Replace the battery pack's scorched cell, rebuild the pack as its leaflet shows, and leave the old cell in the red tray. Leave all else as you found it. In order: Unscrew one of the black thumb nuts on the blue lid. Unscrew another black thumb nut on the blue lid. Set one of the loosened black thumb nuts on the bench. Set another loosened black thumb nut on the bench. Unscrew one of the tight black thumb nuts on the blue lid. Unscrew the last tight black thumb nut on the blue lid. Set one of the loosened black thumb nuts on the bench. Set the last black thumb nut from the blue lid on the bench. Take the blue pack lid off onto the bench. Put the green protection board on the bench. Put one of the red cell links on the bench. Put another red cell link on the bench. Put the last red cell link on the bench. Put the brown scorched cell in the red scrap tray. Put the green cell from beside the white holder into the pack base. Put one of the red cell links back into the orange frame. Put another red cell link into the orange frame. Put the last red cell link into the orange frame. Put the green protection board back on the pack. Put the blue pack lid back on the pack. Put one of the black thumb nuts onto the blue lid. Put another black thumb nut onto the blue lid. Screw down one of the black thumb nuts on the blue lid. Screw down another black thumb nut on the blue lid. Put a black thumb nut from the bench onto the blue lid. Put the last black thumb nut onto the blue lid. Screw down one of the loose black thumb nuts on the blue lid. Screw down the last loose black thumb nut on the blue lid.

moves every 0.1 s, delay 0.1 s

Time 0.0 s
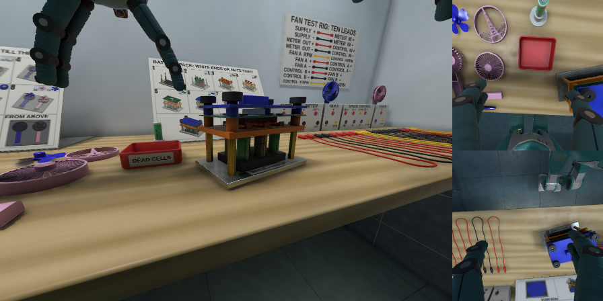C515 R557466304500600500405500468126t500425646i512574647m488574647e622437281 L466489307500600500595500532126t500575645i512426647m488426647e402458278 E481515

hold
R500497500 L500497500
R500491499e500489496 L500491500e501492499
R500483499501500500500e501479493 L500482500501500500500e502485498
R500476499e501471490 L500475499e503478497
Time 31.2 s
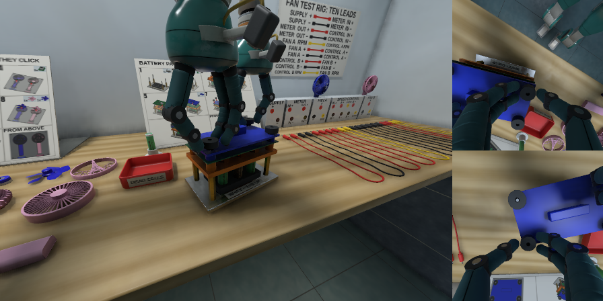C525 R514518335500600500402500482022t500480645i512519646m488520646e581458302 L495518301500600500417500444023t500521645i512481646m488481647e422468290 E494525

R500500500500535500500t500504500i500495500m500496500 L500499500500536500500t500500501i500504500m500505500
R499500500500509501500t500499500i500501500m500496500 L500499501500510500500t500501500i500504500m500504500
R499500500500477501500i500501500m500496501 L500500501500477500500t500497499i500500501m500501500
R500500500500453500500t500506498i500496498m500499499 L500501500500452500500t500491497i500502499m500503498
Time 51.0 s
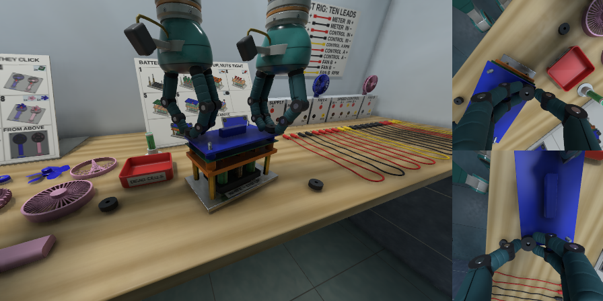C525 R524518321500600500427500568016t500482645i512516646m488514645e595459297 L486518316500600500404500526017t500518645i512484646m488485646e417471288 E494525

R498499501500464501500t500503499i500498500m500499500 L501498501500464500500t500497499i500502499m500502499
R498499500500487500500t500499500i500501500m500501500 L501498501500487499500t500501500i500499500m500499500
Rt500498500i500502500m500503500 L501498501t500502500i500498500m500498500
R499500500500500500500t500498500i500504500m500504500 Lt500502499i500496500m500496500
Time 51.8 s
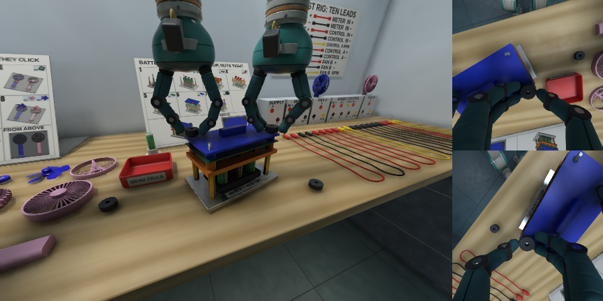C525 R523518321500600500409500541024t500478645i512520646m488518646e594460297 L486518316501600500400501495025t500523645i512480646m488481646e417471288 E494525

R500500500500525500500i500501500m500503500 L500500500500525500500i500499500m500498500
R500500500500547500500t500499500e500496499 L500501500501547500500
R500500500500558500500i500501500 L499501499501557500500i500499501m500498501
R500500500500561500500i500501500 L499500499500560500500
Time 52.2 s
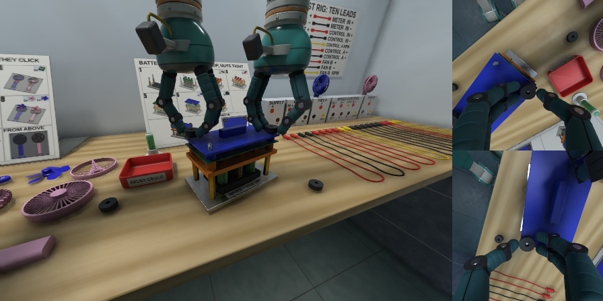C525 R523518321500600500446500584027t500477645i512521646m488521646e594460297 L486518316501600500413500550026t500523646i512479646m488479646e417471288 E494525

R500501500500561500500m500501500 L500501499500561501500
R500499500500561500500m500501501 L501499500500561500500i500499500
R500499500500561500500e501495500 L501499500500561500500
R501500500500561500500 L500500501500561500500
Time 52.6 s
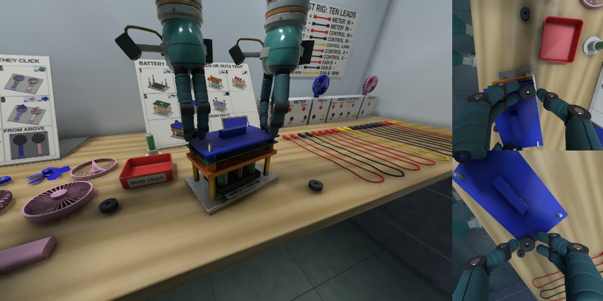C525 R523518321500600500533500595028t500477645i512521646m488522646e594459297 L486518316500600500485500599027t500523646i512478647m488478647e417470288 E494525

R501500500500561500500 L500500500501561500500
R500498500500560500500 L500499500501560500500
R500499500500561500500 L500500500500561500500
R500500500500561500500e500495499 L500500500500561500500
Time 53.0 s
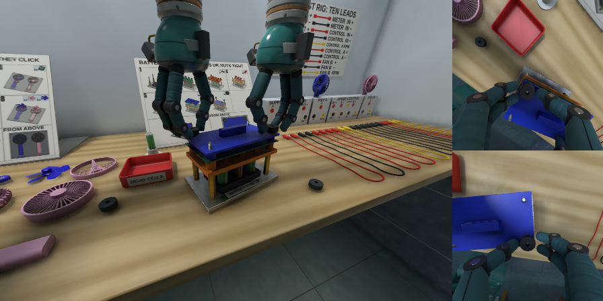C525 R523518321500600500594500533028t500477645i512521646m488522647e595458297 L486518316500600500568500573028t500523646i512478647m488478647e417469288 E494525

R500500500500560500500 L500500500500561500500
R500500500500561500500 L500500500500561500500
R501502500500560500500 L500501500500560500500
R501501500500561500500 L499500500500561500500
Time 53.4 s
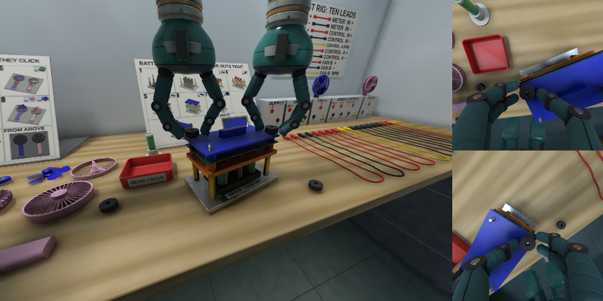C525 R524519321500600500585500447028t500477645i512521646m488522647e595457297 L486518316500600500600500492028t500523646i512478647m488478647e417468288 E494525

R500500500500561500500e499495500 L499499500500561500500
R499500500499561500500 L500499500500561500500
R499499500500560500500 L500500500500560500500
R500500500500561500500 L500500500500561500500
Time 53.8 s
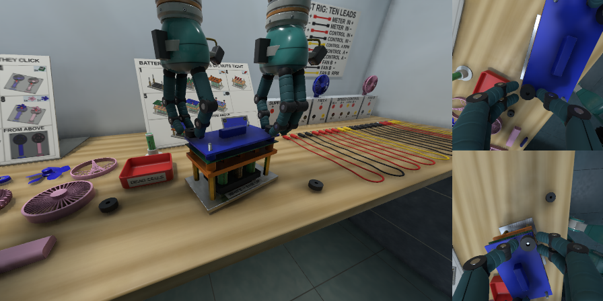C525 R523518321500600500511500401028t500477645i512521646m488522647e594456297 L486518316500600500556500417028t500523646i512478647m488478647e417468288 E494525

R500500500500561500500 L500500500500561500500
R500500500499560500500e499495500 L501500500500560500500
R499500499499560500500 L501500500500560500500
R499499500500561500500t500503500i500496500m500496500 L500500500500561500500t500496500i500504500m500505500
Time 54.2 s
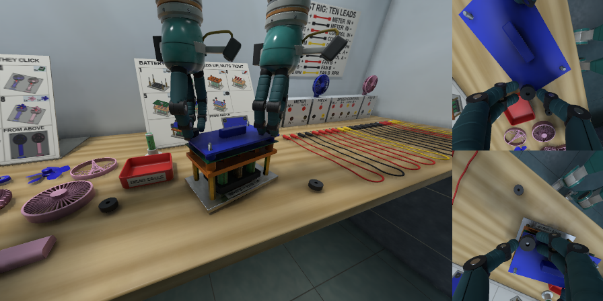C525 R523518321500600500429500429028t500477645i512521646m488522647e594454297 L486518316500600500470500405028t500523646i512478647m488478647e417467288 E494525

R500500500500561500500t500504500m500495500 L500500500500561500500t500495500i500505500m500506500
R500500500500556500500i500496500m500495500 L500500500500556500500t500495500i500505500
R500500500500536500500t500499500i500496500m500495500 L500500501500536500500t500500499i500505500m500505500
R500500500t500501500i500501500m500499500 Lt500497499i500501499m500502499
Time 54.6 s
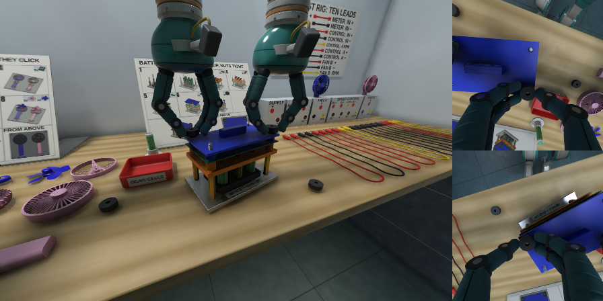C525 R523518321500600500400500497021t500479645i512517646m488517647e594453297 L486518316500600500413500451019t500520646i512483647m488484647e417467288 E494525

Rt500504499i500498499m500498499 Lt500493497i500503498m500504498
Rt500509497i500496498m500496498 Lt500488496i500506497m500506497
Rt500512496i500492497m500492497 Lt500487495i500507497m500507497
Lt500488496
R499499500500496500500t500511496 L501499500500496500500i500506499m500507498
R499499500500475500500e499498500 L501499500500475499500
